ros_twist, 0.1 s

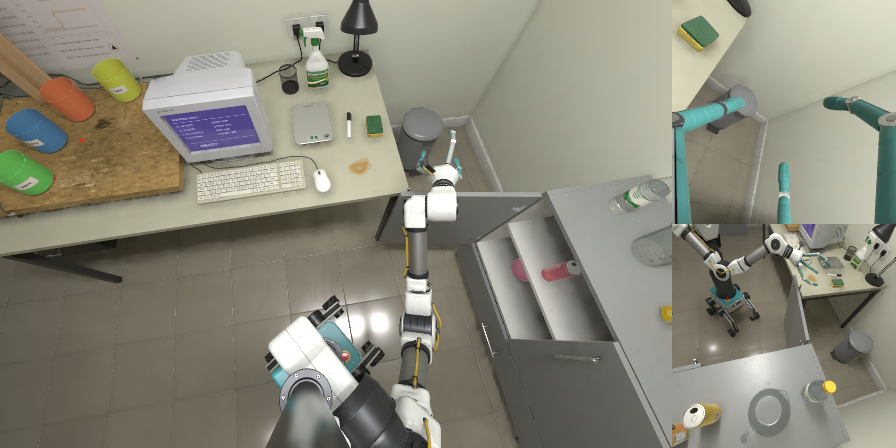R 773 239 953, 78 50 -37, 62 -63 46, 112, tips 0 -62 199, 54 31 199, -54 31 200. Camera 125 41 1751, 24 27 -93, 75 -66 0

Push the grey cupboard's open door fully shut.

twist: {linear: {x: -0.018, y: -0.002, z: -0.037}, angular: {x: -0.07, y: 0.30, z: -0.16}}
gripper: {position: 0.103}
thumb: {thumb_x: 0.000, thumb_y: 0.050, thumb_z: 0.000}
index: {index_x: -0.050, index_y: -0.030, index_z: 0.000}
middle: {middle_x: 0.059, middle_y: -0.028, middle_z: 0.000}
